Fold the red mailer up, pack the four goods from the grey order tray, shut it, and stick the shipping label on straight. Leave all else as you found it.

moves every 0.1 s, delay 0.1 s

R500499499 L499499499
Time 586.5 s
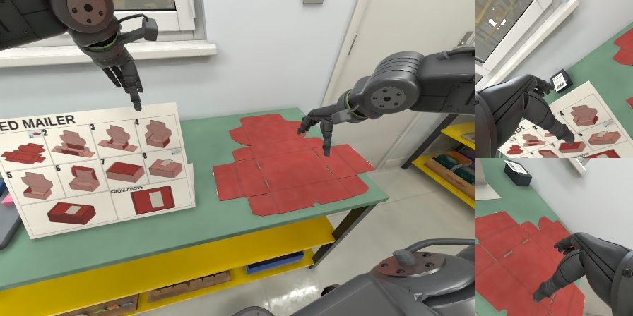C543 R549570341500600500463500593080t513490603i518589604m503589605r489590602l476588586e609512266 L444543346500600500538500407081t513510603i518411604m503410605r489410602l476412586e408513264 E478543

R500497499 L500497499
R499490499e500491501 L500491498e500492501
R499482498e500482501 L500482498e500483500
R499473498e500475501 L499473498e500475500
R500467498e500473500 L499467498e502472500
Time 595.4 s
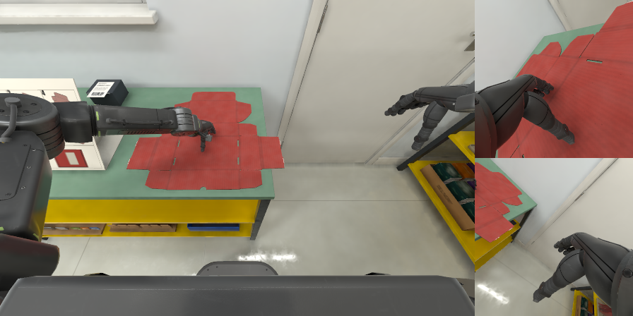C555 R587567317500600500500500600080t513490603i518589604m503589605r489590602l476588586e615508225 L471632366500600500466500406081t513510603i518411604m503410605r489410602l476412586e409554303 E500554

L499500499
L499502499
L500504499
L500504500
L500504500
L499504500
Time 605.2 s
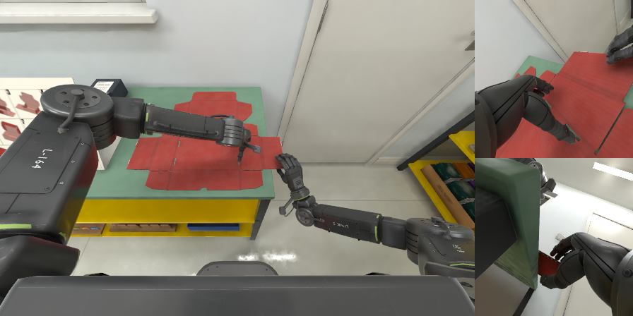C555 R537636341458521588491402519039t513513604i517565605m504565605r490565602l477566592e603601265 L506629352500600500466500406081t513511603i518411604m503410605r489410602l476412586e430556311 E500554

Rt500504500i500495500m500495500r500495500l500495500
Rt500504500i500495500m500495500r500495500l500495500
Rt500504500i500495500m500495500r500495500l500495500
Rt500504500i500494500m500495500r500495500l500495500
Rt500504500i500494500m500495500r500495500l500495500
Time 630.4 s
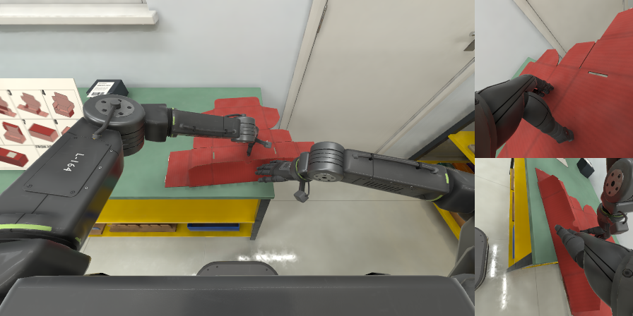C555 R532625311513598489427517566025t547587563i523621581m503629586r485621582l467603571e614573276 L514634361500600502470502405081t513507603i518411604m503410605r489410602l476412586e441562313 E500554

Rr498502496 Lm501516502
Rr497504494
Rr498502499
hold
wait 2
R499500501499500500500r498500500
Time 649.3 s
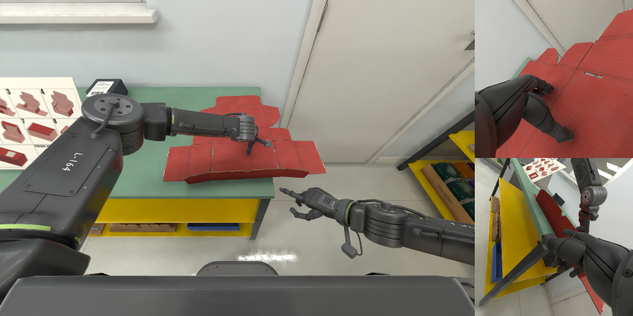C555 R547630296481597518429474566007t549564573i523621581m504546605r490543603l471542588e628557242 L514633362500600502470502405081t513507603i518411604m503410605r489410602l476412586e441561313 E500554

Rt501501500m500494497r501494497l503496498 Lm500510502
Rm500494497r501494497l503496498
Rt502500500m500494496r500494497l503496498
Rm500494496r500494496l502496497
Rm500495496r501494496l502496497 Lm500510503
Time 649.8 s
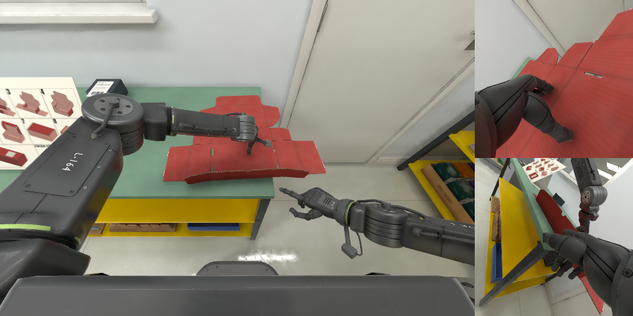C555 R547630296481597518429474566001t551565573i523621581m504537600r491534598l476536585e628557242 L514633362500600502470502405081t513507603i518411604m503410605r489410602l476412586e441561313 E500554

Rt501500499m501495496r501495496l502496497
Rm501495496r501495496l502497497
Rm500495496r501495496l502497497
Rm500495495r500495496l501496497
Rt500500499m500495495r500495495l501496497
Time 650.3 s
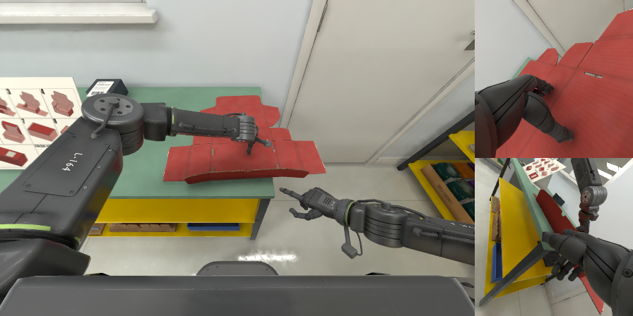C555 R547630296481597518429474566000t552565572i523621581m505529594r493526592l479530580e628557242 L514633362500600502470502405081t513507603i518411604m503410605r489410602l476412586e441561313 E500554

Rm500496495l501496496
Rm500496495l501497496
Rt500500499m500497496r501499498l501497496
Rt495498504m500498496r501499498l499496496
Rt498499502l498496496
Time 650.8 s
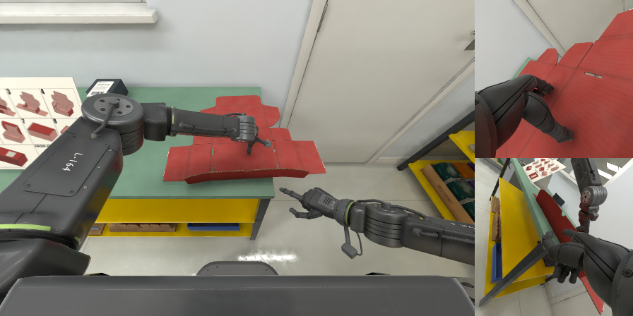C555 R547630296481597518429474566000t552565571i523621581m505523586r493521587l480525574e628557242 L514633362500600502470502405081t513507603i518411604m503410605r489410602l476412586e441561313 E500554

Rm500499498r500499498l498497496
Rt499500501m500499498
Rt499500501m500499498r500499498l498499498
Rm500500498l498499498
Rt499500501m500500498r500500498 Lm499510502
Rm500500498l498500498
Rm500500498r500500498
Rt499500501m500500498r500499498l498500499
Rm500500498r500499498l498500499
Rm500500498r500499498l498500498
Rm500500498r500500498
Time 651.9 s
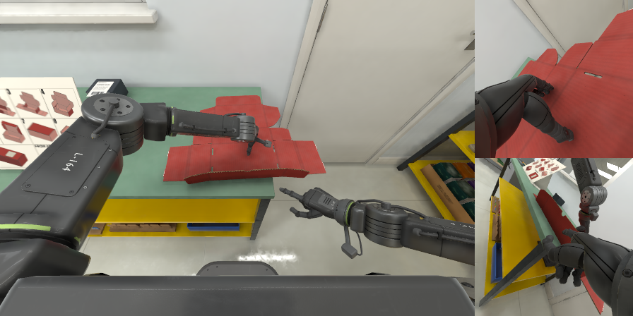C555 R547630296481597518429474566000t547564576i523621581m505522578r493519580l480520564e628557242 L514633362500600502470502405081t513507603i518411604m503410605r489410602l476412586e441561313 E500554

Rt499499501m500500498l498500499
Rm500500498r500500498l498500499 Lm500510501
Rm500500498r500500498l498500499
Rt499500500m500500498r500500498l498500499
Rt499500500m500500498r500500498l498500499
Rr500500498l498500499
Rm500500498r500500498l498501499 Lt501499500m500509502
Rt498492509r500500498l498501499
Rt500488512m500501498r500500498l498501499
Rt499488511r500500498l498500498 Lm500510503
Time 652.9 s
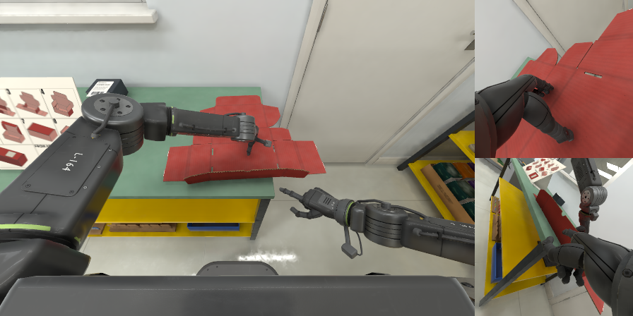C555 R547630296481597518429474566000t545562578i523621581m505522574r493519575l479521560e628557242 L514633362500600502470502405081t513507603i518411604m503410605r489410602l476412586e441561313 E500554

Rt498489509m500501498r500500498
Rt496491507m500500498r500500498l499500498
Rt494494506m500500498r500500498
Rt494496504m500500498r500500498l499501499
Rt493498503m500501498r500500498l499501499
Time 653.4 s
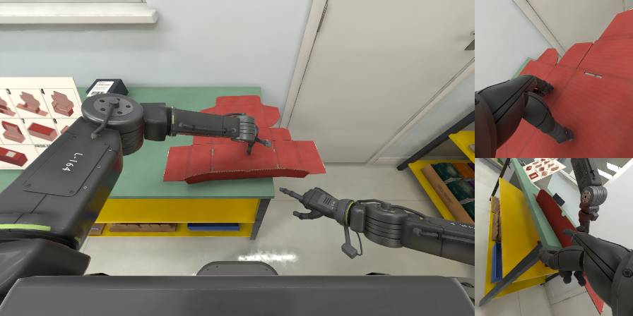C555 R547630296481597518429474566013t541546593i523621581m505523571r493519572l478522557e628557242 L514633362500600502470502405081t513507603i518411604m503410605r489410602l476412586e441561313 E500554

Rt493499502r500500498l499501499
Rt493500502m500501498r500500498l499501498
Rt493500501m500501498r500500498
Rt494501501r500500498l499501498
Rt494501500m500501498
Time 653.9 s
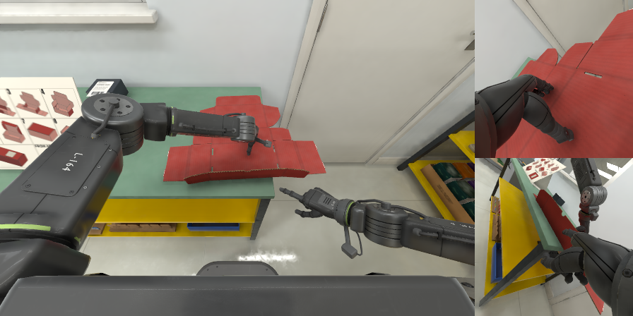C555 R547630297481597518429474566015t530544597i523621581m505524568r493519569l478523555e628557242 L514633362500600502470502405081t513507603i518411604m503410605r489410602l476412586e441561313 E500554

Rt495501500m500501498r500501498l499501498
Rt495500500 Lm500510502
Rt496500500m500501498r500501498l499501498
Rt496500500m500501498r500500498
Rr500500498l499501499
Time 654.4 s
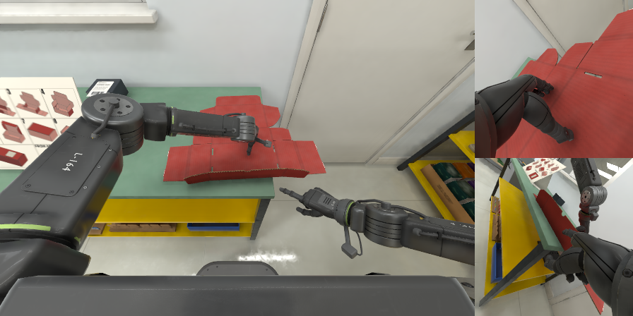C555 R547630296481597518429474566015t522545597i523621581m505525564r493520566l477525552e628557242 L514633362500600502470502405081t513507603i518411604m503410605r489410602l476412586e441561313 E500554

Rt497500500m500501498r500500498l499501499
R505498501500499500500m500501498r500501498l499501499 L498505497
R512496503499498499500t498500500l499501499 L498503497
R523494505498497498500t498501500m500501498r500501498l499501499 L498500497
R532492505497496498500l499501499 L498496498t500501501
R534491506498496498500t498500500m500501498r500501498l499501499 L498494497t499503501m500510501
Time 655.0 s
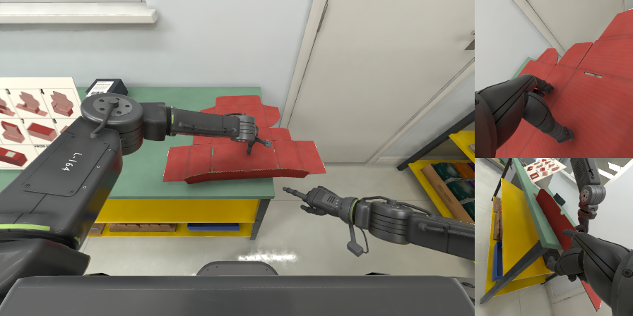C555 R551630297482597516428476564016t518545597i523621581m505527561r493521563l477526550e628554240 L514633361500600502470502405081t514507603i518411604m503410606r489410602l476412586e441561313 E500554

R531491505499497498500r500501498l499501499 L498493496t499504500
R527492506499498498500m500501498l499501499 L499493497m500498499
R525493506499497498500t499500500r500501498l499501499 L498494496m500492499e499493500
R527493508498496498500m500501499l499501499 L498496493m500491499
R530493511498494498500m500501499r500501498l499501499 L497498490
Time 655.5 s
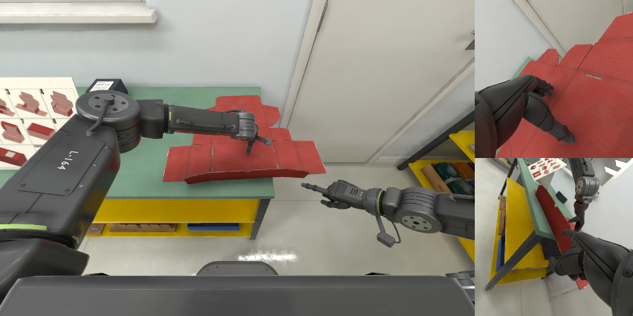C555 R565626299484598513424480562016t516545597i523621581m505528559r493523560l476528548e627535244 L513631360500600500470500405081t513511603i518411604m503417606r489410602l476412586e440559313 E500554

R529496519498493498500m500501499l499501499 L497499488
R526499527499492499500m500501499r500501498l499501499 L497499487
R524501533499491500500m500501499l499501499 L497499486
R523501536500491500500m500501499 L497500486
R520501537500491500500m500501499r499501498 L497500487500499500500
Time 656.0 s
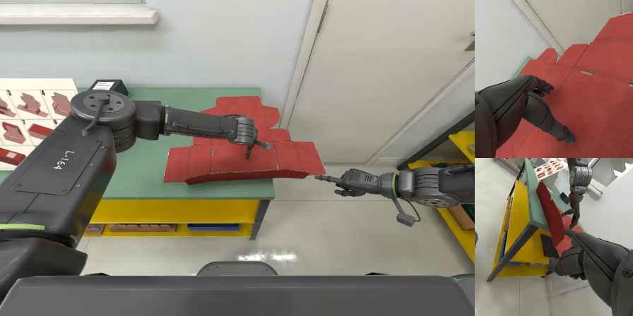C555 R578626308485598509418482554017t515546597i523621581m505530557r493524557l476530546e615520266 L512631355500600500470500405081t513511603i518411604m503411606r489410602l476412586e438559312 E500554

R513502538500492499500m500501499e484510531 L497499487
R501502539500493499500m500501499e489515525 L496499487
R490503540501494499500m500501499r500501499e492518522 L496498486
R483503541501494500500m500501499r500501499e491518523 L497498486
R481503541501494500500m500501499r500501499e490520523 L497499487
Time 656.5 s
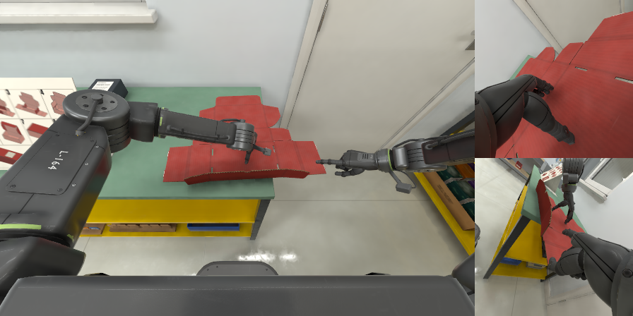C555 R582626325484598506412483544018t515546597i523621581m505531555r492525555l476530546e609522279 L511630350500600500471500404081t513511603i518411604m503411606r489410602l476412586e435559312 E500554

R480503541501495500500m500501499r500501499e489521523 L498499487e498497500
R481503540501495500500m500501499r500501499 L497499488
R483502534501496500500m500501499r500501499e488518520 L498499489
R486501525501497500500r500501499 L498500491
R492500514r500501499e497511506 L499500493
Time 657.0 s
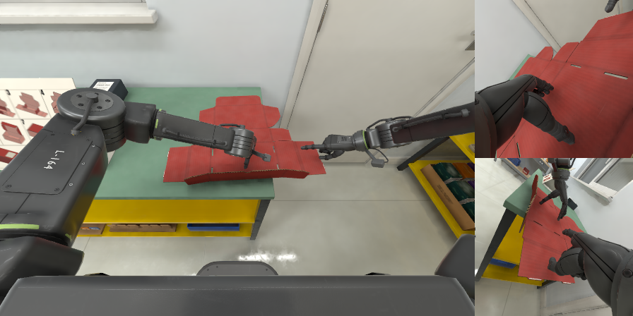C555 R574629342483598505408483536018t515546597i523621581m505533554r492527553l476530546e603531289 L510630345500600500471500404081t513511603i518411604m503411606r489410602l476412586e434558311 E500554

Rr500501499
R499499501r500501499
R499498500501500500500r500501499
Rr500501499
Rr500501499
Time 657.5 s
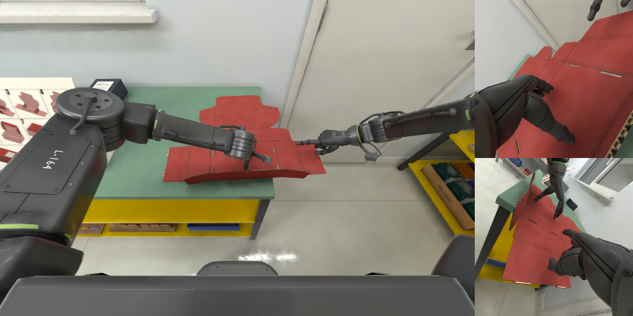C555 R572628346483598506408482535019t515546597i523621581m505533554r492529552l476530546e602532291 L510630343500600500471500404081t513511603i518411604m503411606r489410602l476412586e433558311 E500554

Rr500501499
Rr500501499
R500499497r500501499
Rr500501499
Rr500501499
Rr500501499
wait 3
L498499498 B501499500
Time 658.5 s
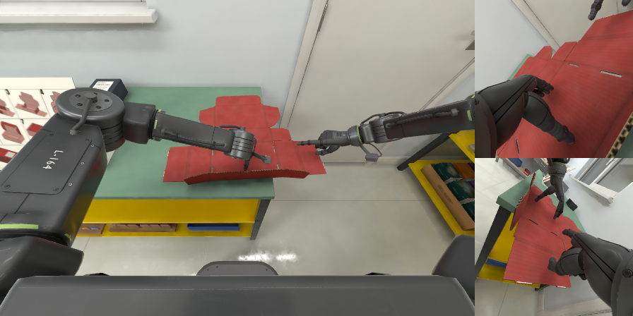C555 R572628346483598506408482535019t515546597i523621581m505533554r492531549l476530546e603532290 L510630343500600500471500404081t513511603i518411604m503411606r489410602l476412586e433558311 E500554

L496499497 B502497500
L494499495 B504495500
L492500494 B505494500
L490500492 B506492500
L488500490 B507491500
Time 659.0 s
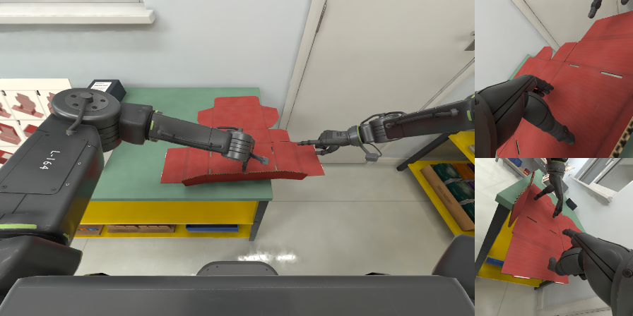C555 R572628346483598506408482535019t515546597i523621581m505533554r492531549l476530546e602532290 L508630342500600500471500404081t513511603i518411604m503411606r489410602l476412586e431558311 E500554

L487499489 B508490500
L486499488 B509489500
L485499488 B510488500
L484500488e486497496 B510488500
L483500487 B509488500
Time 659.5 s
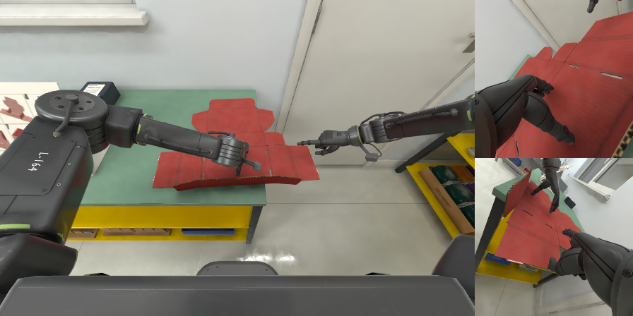C555 R573628346483598506408482535019t515546597i523621581m505533554r492531549l476530546e602532290 L503630338500600500471500404081t513511603i518411604m503411606r489410602l476412586e425558309 E500554

L483500486 B509488500
L484499486 B509488500
L486499488 B509489500
L487500490 B508491500
L488500491 B507492500
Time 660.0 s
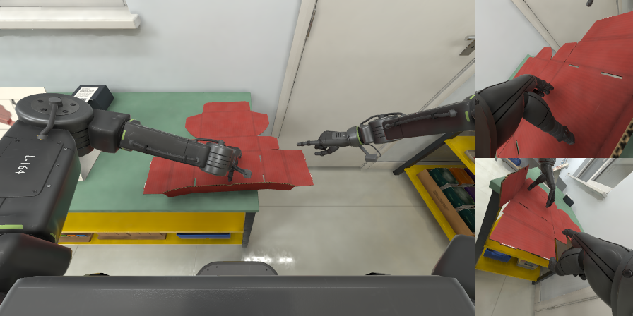C555 R572629346483598506408482535019t515546597i523621581m505533554r492531549l476530546e602533290 L496630332500600500471500404081t513511603i518411604m503411606r489410602l476412586e419558307 E500554

L489500492 B505493500
R499498499 L492499493 B504495500
L494499495 B503497500
hold
hold
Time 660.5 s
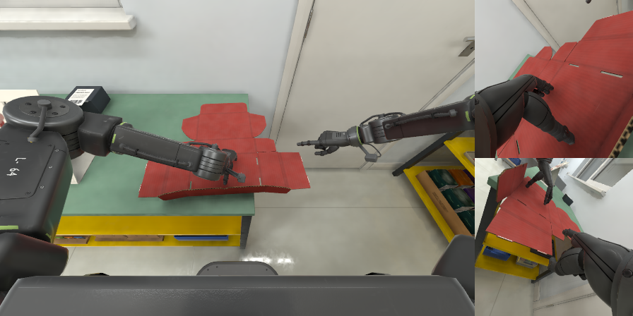C555 R572629346483598506408482535019t515546597i523621581m505533554r492531549l476530546e603533290 L493630330500600500471500404081t513511603i518411604m503411606r489410602l476412586e416558306 E500554

hold
hold
hold
R500496500 L500501499
R501491500 L500502499
R502485500 L500504498
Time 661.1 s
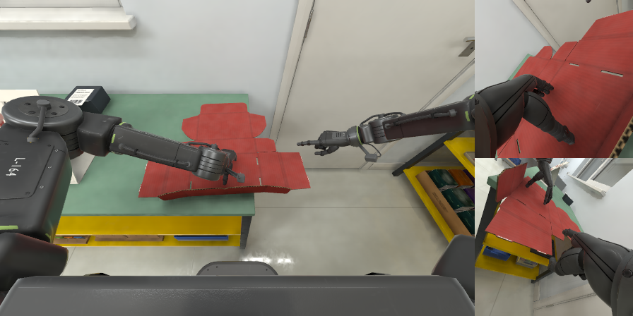C555 R573629346483598506408482535019t515546597i523621581m505533554r492531549l476530546e603533290 L493631330500600500471500404081t513511603i518411604m503411606r489410602l476412586e416558306 E500554

R503481499 L499505498
R503478499e502488493 L499506499
R503477499 L499507499
R502477499e504489491 L499507499
R502478499 L499506499
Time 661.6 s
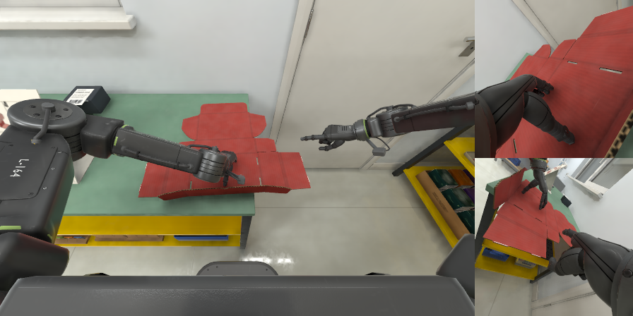C555 R574621346483598506408482535019t515546597i523621581m505533554r492531549l476530546e604528288 L493633330500600500471500404081t513511603i518411604m503411606r489410602l476412586e416559306 E500554

R502481499 L499506499
R502485500 L499506499
R501491500
hold
L499505500
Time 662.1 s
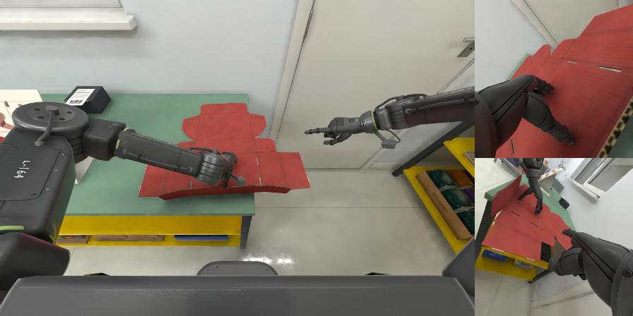C555 R575614346483598506408482535019t515546597i523621581m505533554r492531549l476530546e604524286 L493634330500600502471502404081t513511603i518411604m503410605r489410602l476412586e416561307 E500554

hold
Lt500499500
hold
hold
Lt500498501
R499500501 Lm501499502
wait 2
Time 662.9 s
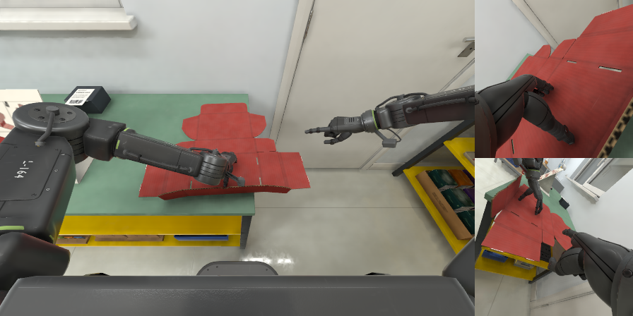C555 R575614347483598506408482535019t515546597i523621581m505533554r492531549l476530546e604524286 L493634330500600502471502404081t513511603i518411604m503411605r489410602l476412586e416561307 E500554

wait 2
R501498501501500500500
R506494503505501499500
R515488507510502498500
R524481510516504496500e514493479 Lm500498501
R533475512522505494500e519492471
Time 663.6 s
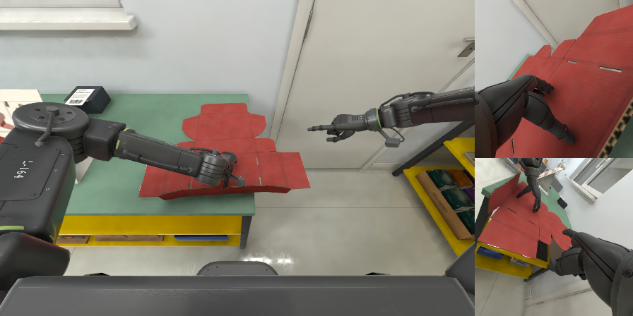C555 R578611348485598513408481535019t515546597i523621581m505533554r492531549l476530546e606523284 L493634330500600503471502404081t513511603i518411604m503411605r489410602l476412586e416561307 E500554

R539469513528507492500e523493462
R545465513532508491500
R548464510534509489500e530506448
R547464508535510487500 Lm501498500
R542466506534511485500e529524445
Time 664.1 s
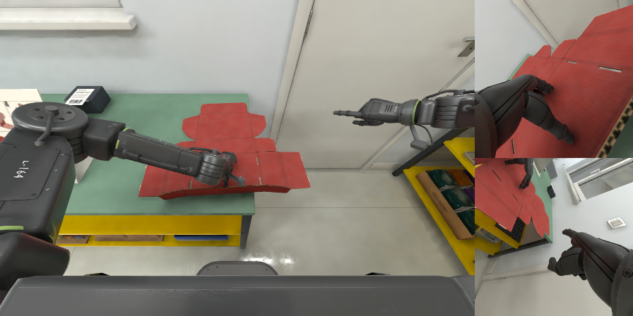C555 R597597355500584554409477535019t515546597i523621581m505533554r492531549l476530546e616522267 L493634331500600503471503404081t513510603i518411604m503411606r489410602l476412586e416561307 E500554

R534469504533512484500e527536447
R523474504530512483500
R513480507526512484500 Lm501498501
R508489512519513486500
R510505516508517491500 Lt501498500m501498501
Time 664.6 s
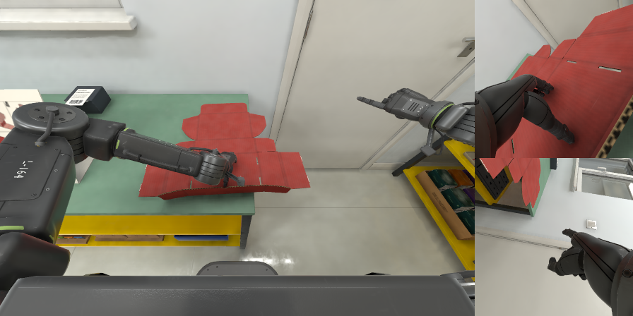C555 R610584358528550582411481542019t515546597i523621581m505533554r492531549l476530546e627538246 L493634331500600502471502404081t513510603i518411604m503410605r489410602l476412586e416561307 E500554

R516528519494520499500
R517555518479520509500e494495539 Le501500500
R506576517466517517500
R482593515456510525500e463439598
R454590511453500527500e412420638 Lt500498500
